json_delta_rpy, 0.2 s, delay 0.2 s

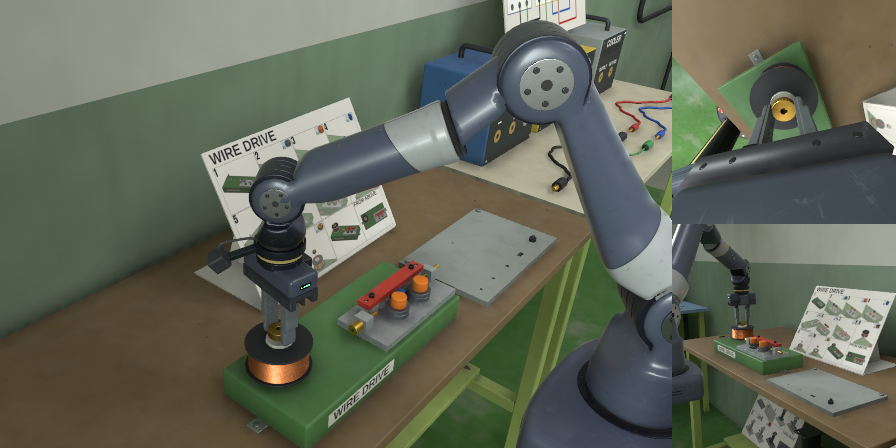R 483 304 123, 0 0 -100, 99 -14 0, 31. Base. Camera -40 824 719, 55 -67 -49, -76 -65 4

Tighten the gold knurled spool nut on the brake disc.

{"arm": {"position": {"x": 0.0, "y": -0.3, "z": -0.3}, "rotation": {"roll": 0.3, "pitch": -0.2, "yaw": -23.9}, "grip": 0.00}}
